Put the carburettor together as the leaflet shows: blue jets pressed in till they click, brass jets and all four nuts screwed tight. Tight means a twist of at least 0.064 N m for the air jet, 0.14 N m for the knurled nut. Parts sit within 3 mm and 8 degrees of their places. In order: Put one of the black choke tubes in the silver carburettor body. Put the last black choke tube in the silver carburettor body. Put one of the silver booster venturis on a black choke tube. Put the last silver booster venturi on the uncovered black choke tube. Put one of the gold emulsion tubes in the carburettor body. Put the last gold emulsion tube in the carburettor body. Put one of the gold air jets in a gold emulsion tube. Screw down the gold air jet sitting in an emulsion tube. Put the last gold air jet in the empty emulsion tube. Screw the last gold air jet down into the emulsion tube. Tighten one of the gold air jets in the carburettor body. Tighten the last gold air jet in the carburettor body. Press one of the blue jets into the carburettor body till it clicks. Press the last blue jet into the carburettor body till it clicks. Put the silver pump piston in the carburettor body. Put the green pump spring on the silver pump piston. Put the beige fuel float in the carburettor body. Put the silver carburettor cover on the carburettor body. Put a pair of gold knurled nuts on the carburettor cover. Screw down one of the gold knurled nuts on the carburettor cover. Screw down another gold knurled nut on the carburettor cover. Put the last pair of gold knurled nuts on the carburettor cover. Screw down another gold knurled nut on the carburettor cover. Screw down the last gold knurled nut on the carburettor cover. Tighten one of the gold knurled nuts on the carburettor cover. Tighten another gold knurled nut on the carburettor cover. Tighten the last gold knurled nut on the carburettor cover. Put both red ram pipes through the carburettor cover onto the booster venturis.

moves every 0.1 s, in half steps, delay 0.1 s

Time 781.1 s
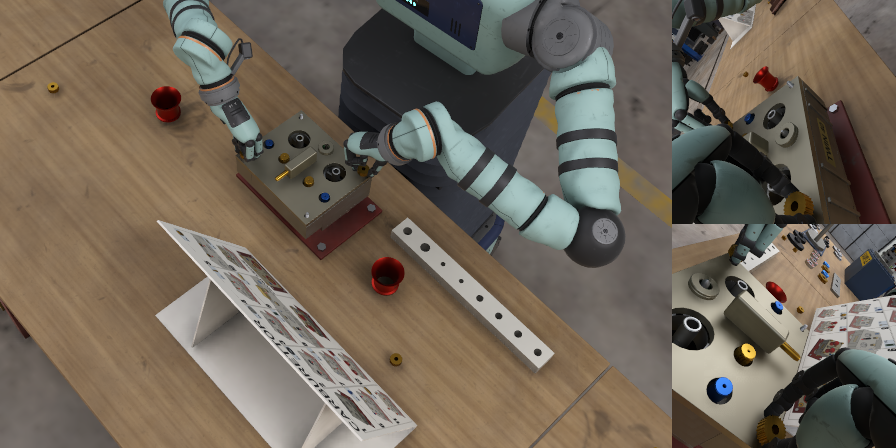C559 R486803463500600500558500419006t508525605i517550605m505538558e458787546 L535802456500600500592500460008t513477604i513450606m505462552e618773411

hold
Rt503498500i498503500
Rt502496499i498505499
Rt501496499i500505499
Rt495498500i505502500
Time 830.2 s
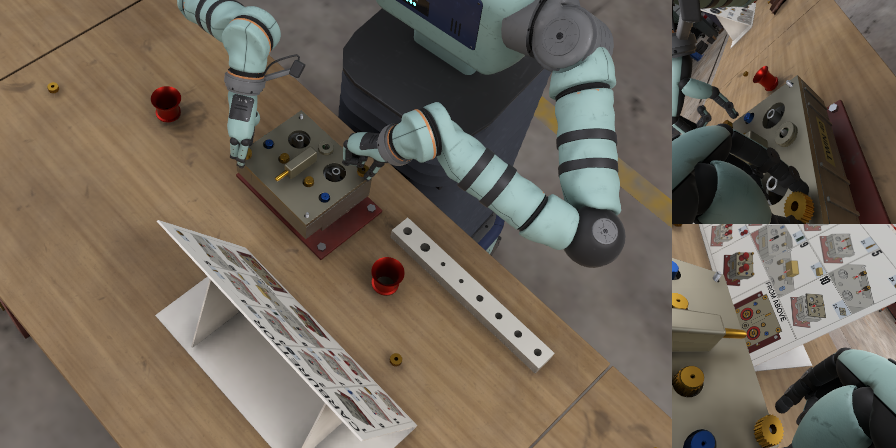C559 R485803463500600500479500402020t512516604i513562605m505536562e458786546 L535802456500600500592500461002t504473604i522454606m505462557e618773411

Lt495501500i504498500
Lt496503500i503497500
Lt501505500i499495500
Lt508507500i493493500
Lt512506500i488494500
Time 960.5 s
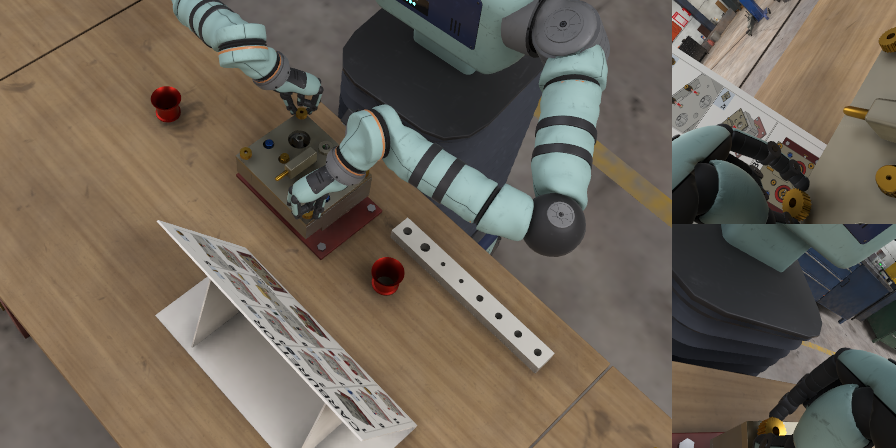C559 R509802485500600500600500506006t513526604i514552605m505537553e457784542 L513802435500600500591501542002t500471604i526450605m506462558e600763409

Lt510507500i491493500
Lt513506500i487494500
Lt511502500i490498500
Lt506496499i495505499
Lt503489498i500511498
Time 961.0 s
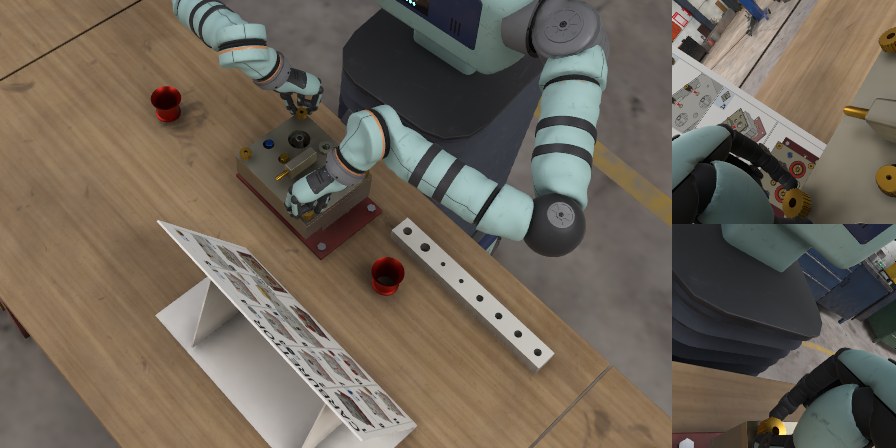C559 R509802485500600500600500506005t514526604i514552605m505537553e457784542 L513802435500600500591501542013t513477604i513442605m506462558e600763409

Lt501486497i501514497
Lt498489497i502512497
Lt498489497
Lt497489497i503511497
Lt497488497i503511497
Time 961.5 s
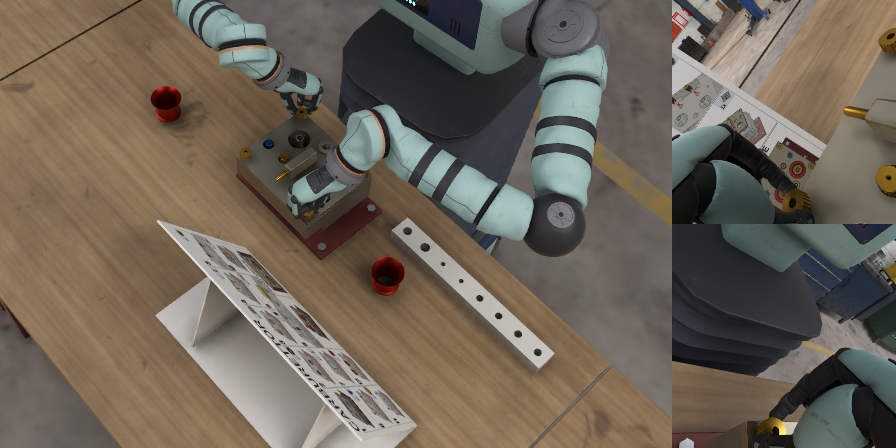C559 R509802485500600500600500506005t514526604i514552605m505537553e457784541 L513802435500600500591501542006t513473604i514447605m506462558e600763409

Lt497487497i503512496
Li503512496
Lt499486497i502513496
Lt500486497i501513496
hold
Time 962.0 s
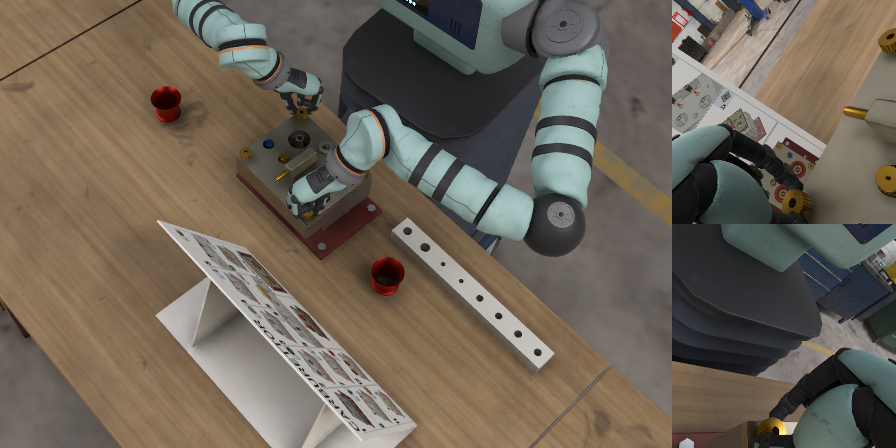C559 R509802485500600500600500506005t514526604i514552605m505537553e457784541 L513802435500600500591501542003t506471604i520449605m506462558e600763409

Lt496498500i503501500
Lt495501500i505498500
Lt496502500i504497500
Lt501504500i500495500
Lt507507500i493493500
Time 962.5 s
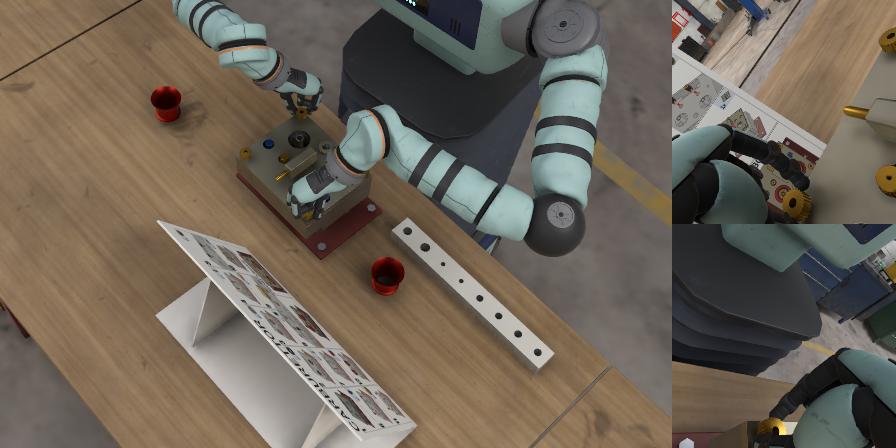C559 R509802485500600500600500506005t514526604i514552605m505537553e457784541 L513802435500600500591501542003t500471604i526449605m506462558e600763409

Lt512507500i488494500
Lt512505500i488496500
Lt508499499i493502499
Lt504491498i498509498
Lt501486497i501514497
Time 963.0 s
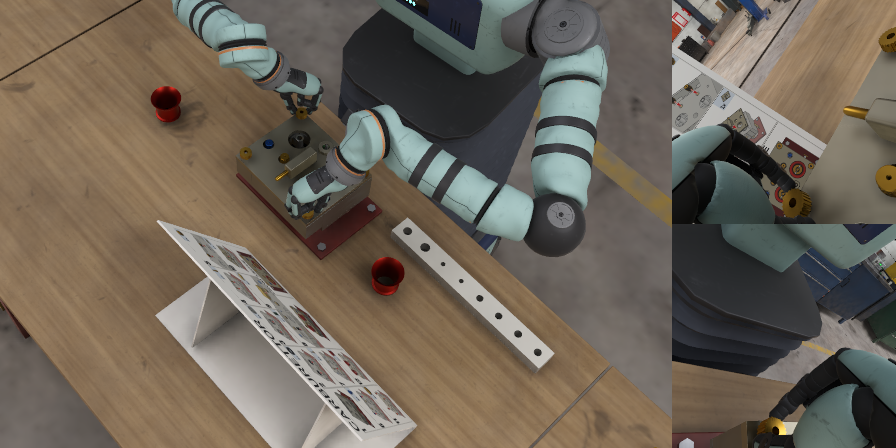C559 R509802485500600500600500506005t514526604i514552605m505537553e457784542 L513802435500600500591501542011t514477604i513444605m506462558e600763409

Lt498488498i502513498
hold
Lt498489497i503511497
Lt498488497
Li504512496
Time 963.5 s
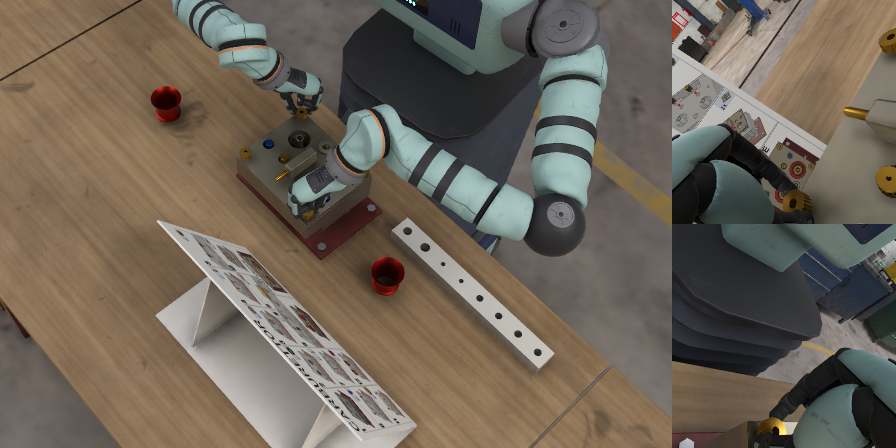C559 R509802485500600500600500506005t514526604i514552605m505537553e457784541 L513802435500600500591501542006t512473604i514447605m506462558e600763409

Lt498487497
Lt498486497i503512496
Lt500486497i502513496
Lt501486497
Lt497497500i503502500
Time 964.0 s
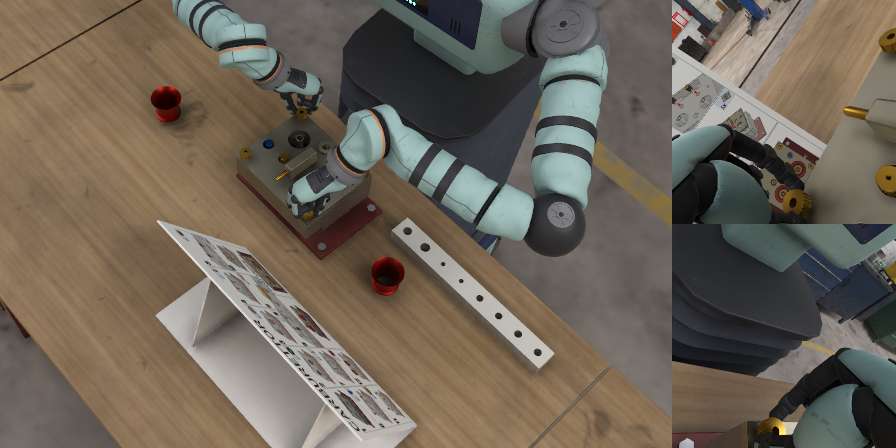C559 R509802485500600500600500506005t514526604i514552605m505537553e457784541 L513802435500600500591501542002t505471604i522450605m506462558e600763409

Lt496500500i503499500
Lt495502500i504497500
Lt498503500i501496500
Lt504506500i496494500
Lt511507500i490494500
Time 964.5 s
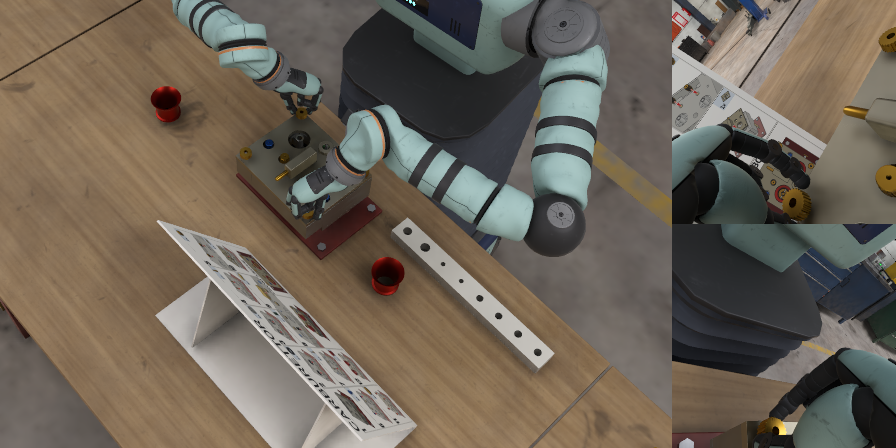C559 R509802485500600500600500506005t514526604i514552605m505537553e457784541 L513802435500600500591501542005t500472604i526448605m506462558e600763409

Lt514506500i488495500
Lt510501499i491499499
Lt505494499i496506499
Rt498510497 Lt502488498i500512498
Lt501486497i501513497
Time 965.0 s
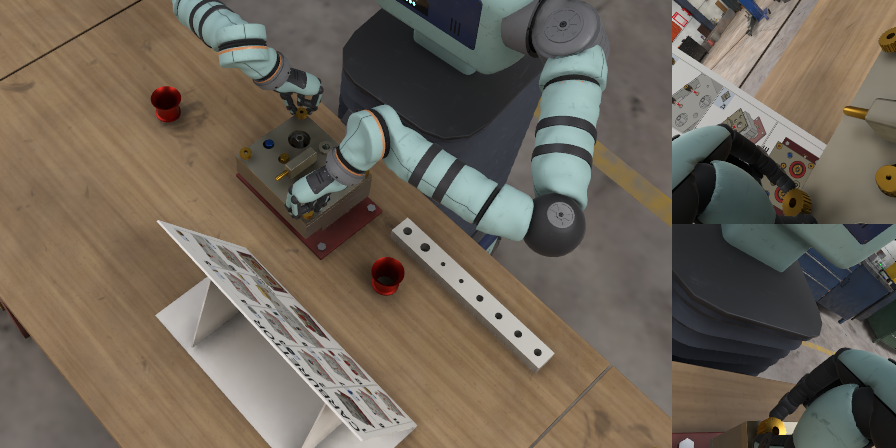C559 R509802485500600500600500506005t514526604i514552605m505537553e457784542 L513802435500600500591501542009t514475604i513445604m506462558e600763409

Lt498489497i502512497
Lt498489497
Lt497488497i503511497
Li503512497
Lt498487497i504512497
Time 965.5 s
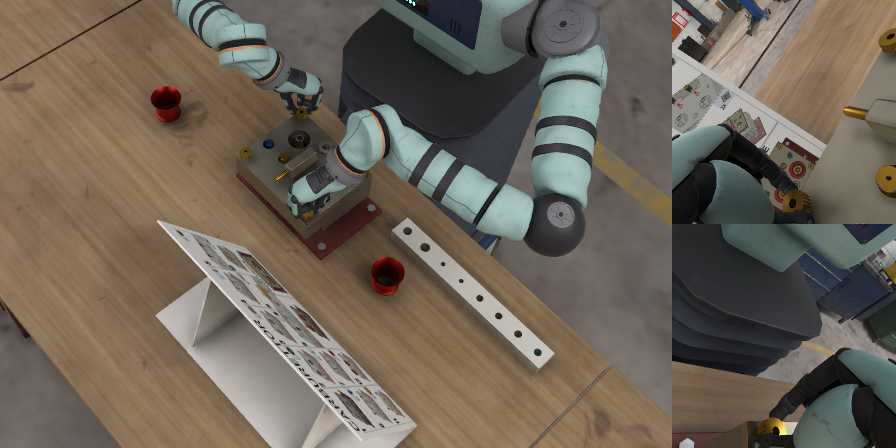C559 R509802485500600500600500506005t514526604i514552605m505537553e457784542 L513802435500600500591501542006t512473604i515447605m506462558e600763409

Lt498486497
Li502513496
Lt500485497
L502500500i499512496
Lt496498500i503501500
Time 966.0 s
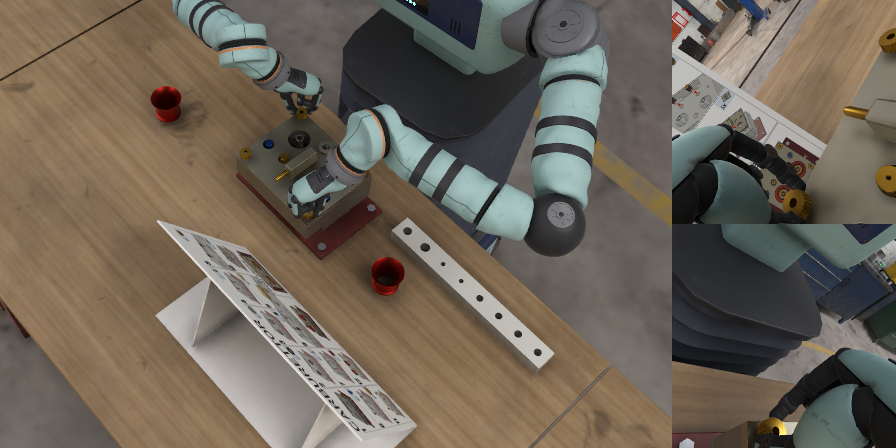C559 R509802485500600500600500506005t514526604i514552605m505537553e457784542 L513802435500600500591501542002t505471605i522450605m506462558e600763409

Lt495501500i505498500
Lt497503500i504497500
Lt502505500i499495500
Lt508507500i492493500
Lt513506500i488494500
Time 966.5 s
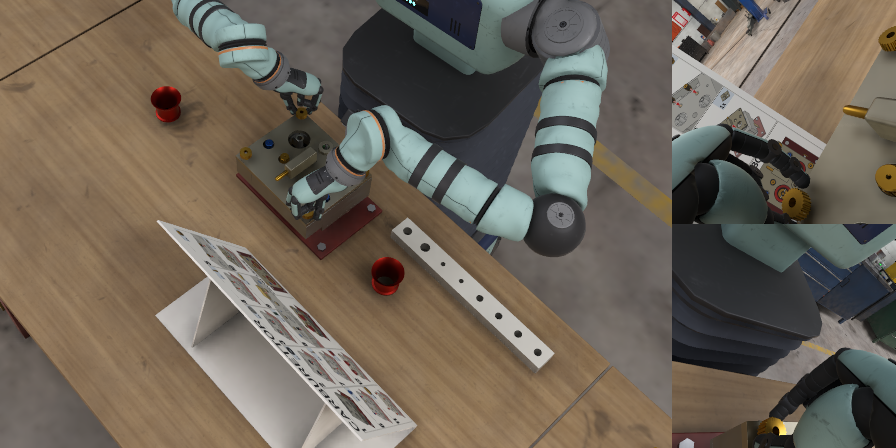C559 R509802485500600500600500506005t514526604i514552605m505537553e457784542 L513803435500600500591501542006t502473605i525447605m506462558e600763409

Lt511503499i489497499
Lt507497499i494503499
Lt503491498i499510498
Lt501487497i501514497
Lt498488497
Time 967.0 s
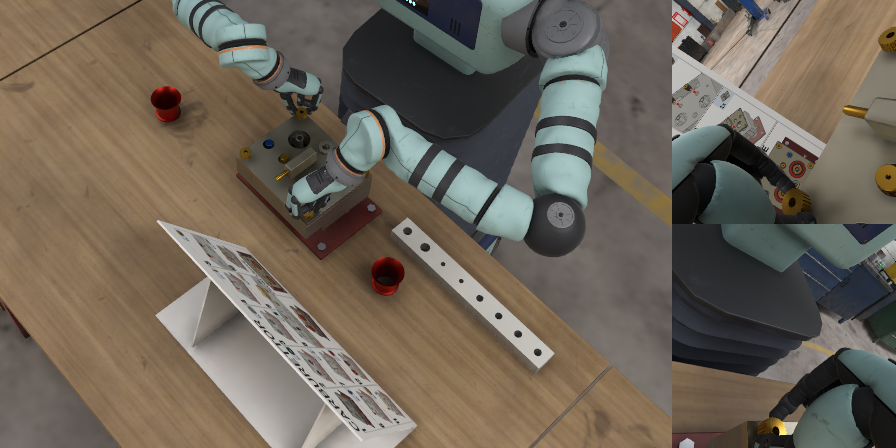C559 R509802485500600500600500506005t514526604i514552605m505537553e457784542 L513803435500600500591501542007t514474604i513446604m506462558e600763409

Li502511497
Lt498489497i503511497
Lt498488497i504512497
Lt498487497
Lt498486497i503512496
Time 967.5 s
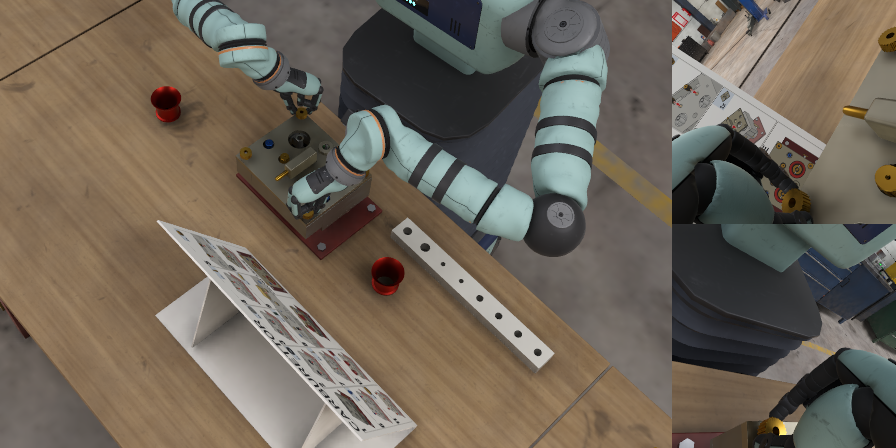C559 R509802485500600500600500506005t514526604i514552605m505537553e457784542 L513803435500600500591501542006t511473604i516447605m506462558e600763409

Lt499486497i502513496
Lt500485497
Li500513496
Lt496497500i503502500
Lt495500500i504499500
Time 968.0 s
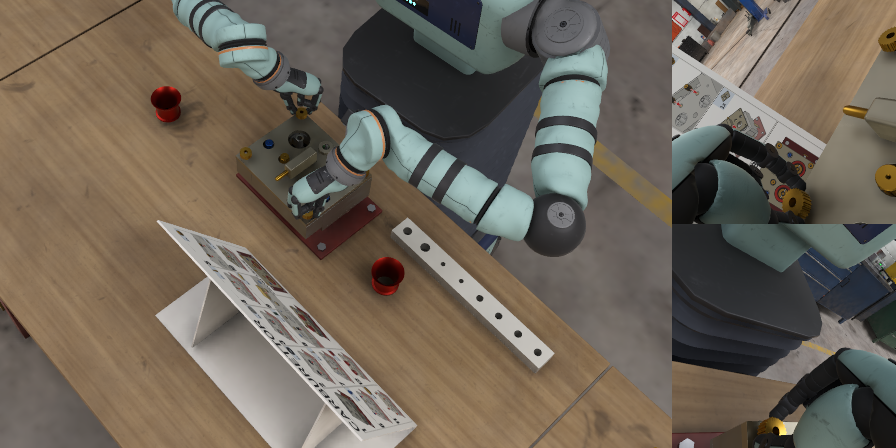C559 R509802485500600500600500506005t514526604i514552605m505537553e457784542 L513803435500600500591501542002t504471605i522451605m506462558e600763409

Lt496501500i504497500
Lt500504500i501496500
Lt506506500i495494500
Lt511507500i489494500
Lt513505500i488495500
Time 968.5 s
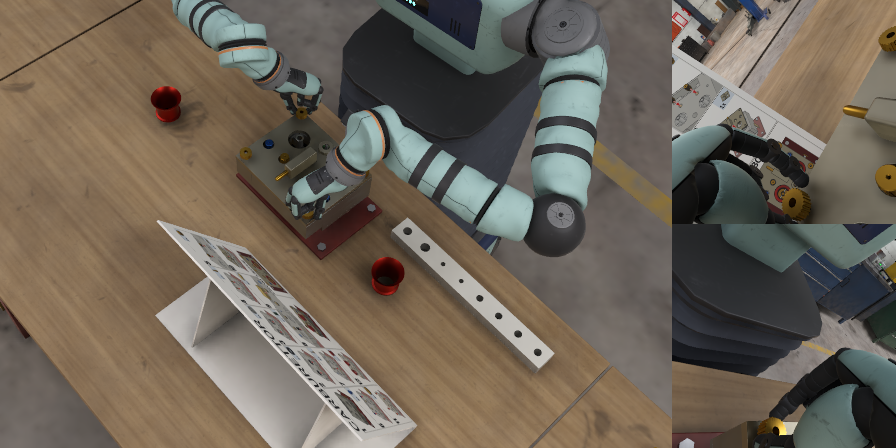C559 R509802485500600500600500506005t514526604i514552605m505537553e457784542 L513803435500600500591501542008t504474605i523446605m506462558e600763409

Lt509500499i492500499
Lt505493498i497507498
Lt501487497i500513497
Lt498488497i501513497
hold
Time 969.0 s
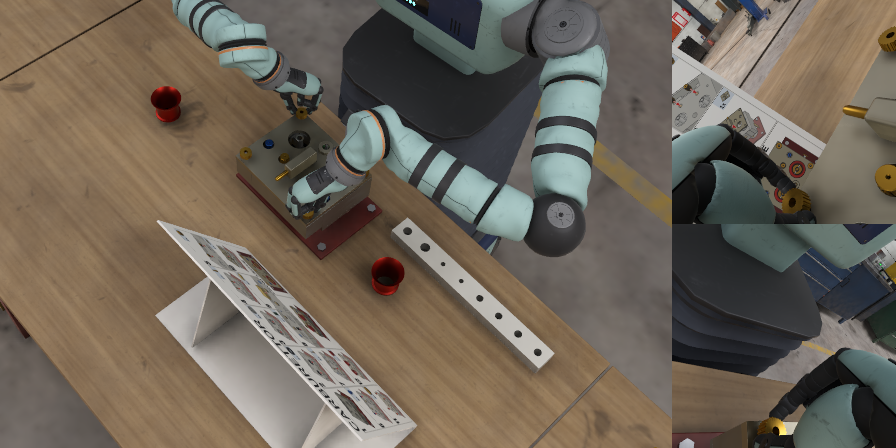C559 R509802485500600500600500506005t514526604i514552605m505537553e457784542 L513803435500600500591501542007t514474604i513447604m506462558e600763409

Lt498489497i503511497
Lt498488497i503511497
Lt498487497i504512497
Lt498487497
Lt498486497i503513496
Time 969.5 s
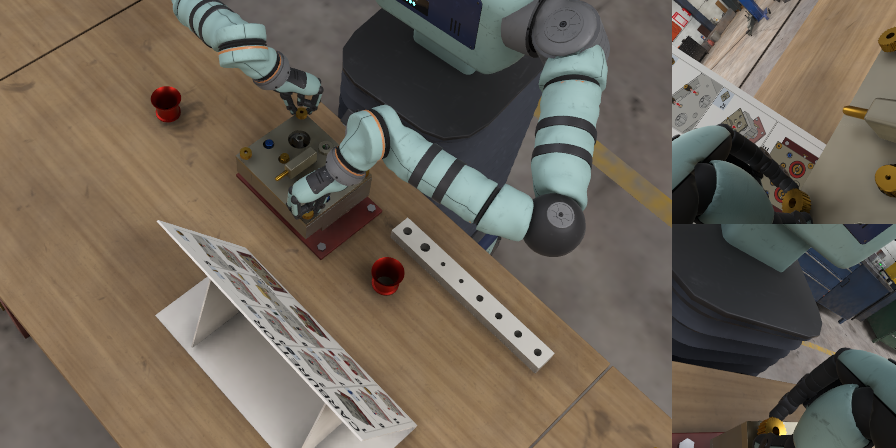C559 R509802485500600500600500506005t514526604i514552605m505537553e457784542 L513803435500600500591501542006t510473604i516447605m506462558e600763409

Lt499485497i502513496
hold
Lt496496500i503502500
Lt495499500i503500500
Lt495501500i505498500
